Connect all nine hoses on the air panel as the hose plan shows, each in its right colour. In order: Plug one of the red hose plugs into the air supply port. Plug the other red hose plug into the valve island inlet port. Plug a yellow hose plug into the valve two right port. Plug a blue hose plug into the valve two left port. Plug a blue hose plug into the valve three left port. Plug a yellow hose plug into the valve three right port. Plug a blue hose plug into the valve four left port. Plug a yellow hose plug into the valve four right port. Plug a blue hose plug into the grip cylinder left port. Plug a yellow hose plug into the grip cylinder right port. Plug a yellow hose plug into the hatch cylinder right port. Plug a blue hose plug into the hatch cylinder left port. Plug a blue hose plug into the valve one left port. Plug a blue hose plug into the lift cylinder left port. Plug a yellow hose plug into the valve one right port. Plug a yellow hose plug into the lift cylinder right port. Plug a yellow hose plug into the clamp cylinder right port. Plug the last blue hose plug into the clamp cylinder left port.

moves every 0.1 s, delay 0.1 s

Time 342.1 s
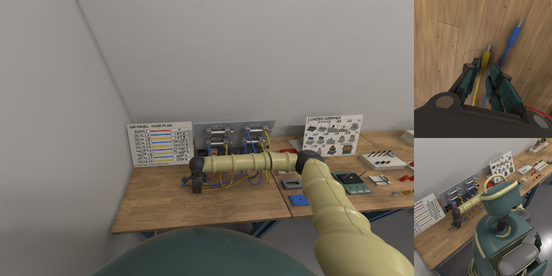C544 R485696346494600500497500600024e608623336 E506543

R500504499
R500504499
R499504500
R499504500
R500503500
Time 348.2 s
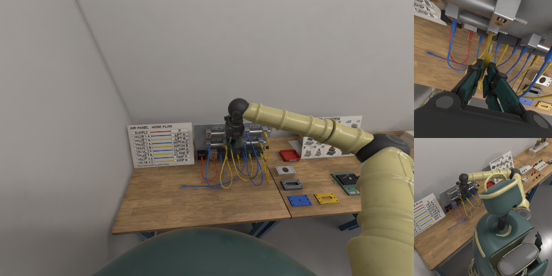C544 R532636379499599510600500507012e641588322 E506543

R499500509
R500500504
R500498502
hold
hold
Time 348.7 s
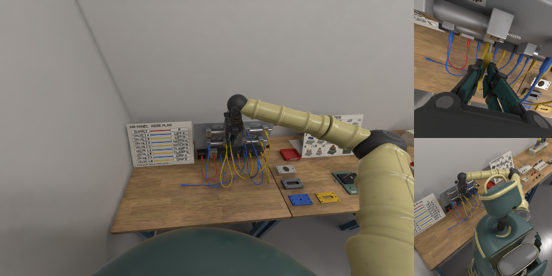C544 R532634384499599511600500507012e639585324 E506543

hold
hold
R499500502
R499500503
R499500504
R499500503
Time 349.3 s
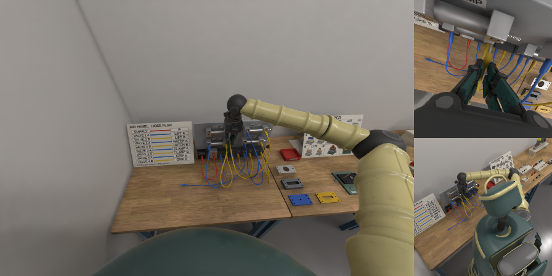C544 R532634384499599511600500507012e639585324 E506543

R499500502
R499499502
R500499502
R500500502
R499500502
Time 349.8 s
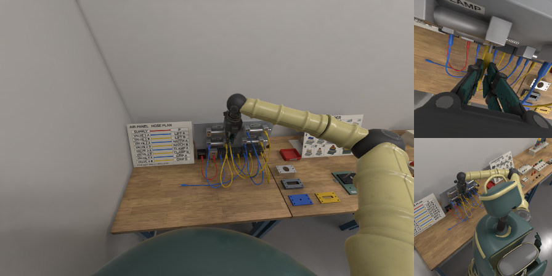C544 R531634386499599511600500507012e639585325 E506543

R499500502
R499500502
hold
hold
R500500501
R500500502
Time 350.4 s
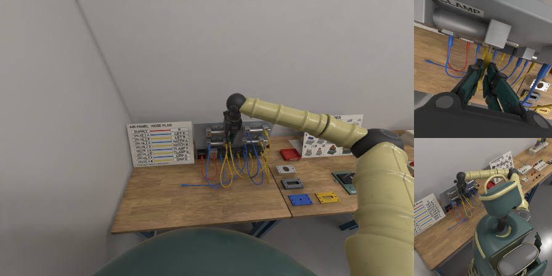C544 R531634387499599511600500507012e638585325 E506543

hold
R499499503
hold
R499500504e498503501
hold
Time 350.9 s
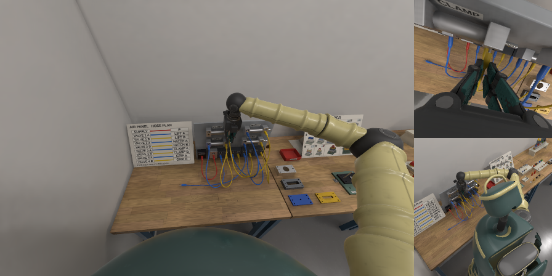C544 R531634388499599510600500507012e638585325 E506543

R499500503
hold
R500500504
hold
R500500504
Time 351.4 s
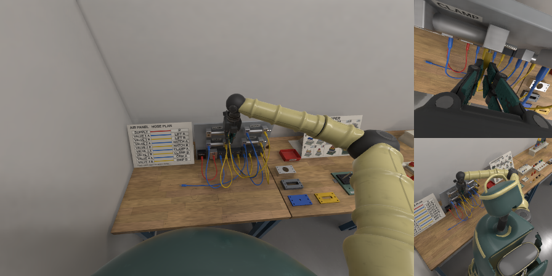C544 R531635389499599510600500507012e637587326 E506543

R499500505
R499500506
hold
R499500506
R499500506
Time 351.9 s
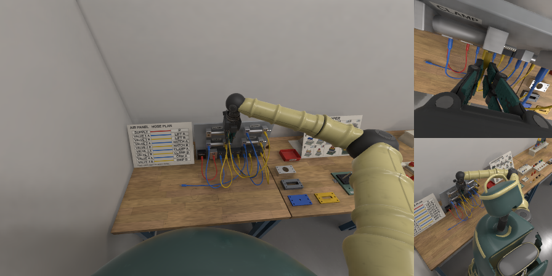C544 R531635389499599510600500507012e637587326 E506543

hold
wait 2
R500500501
R500500499
R500500498
R500500497
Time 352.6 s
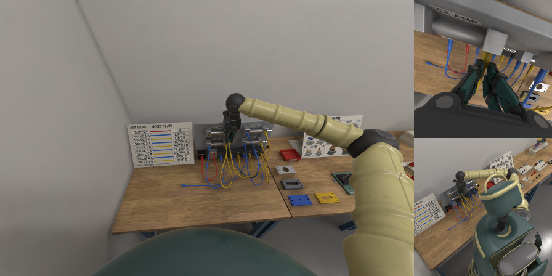C544 R531635390499599511600500507012e637586326 E506543

hold
R500499497
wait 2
R500499499500500500514
R499499500500500500512
hold
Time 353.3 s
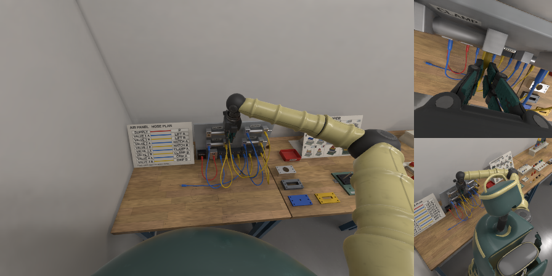C544 R531635389499599511600500507012e637586325 E506543

hold
R500499500
R500496499e499502501
R500491497
R500487495
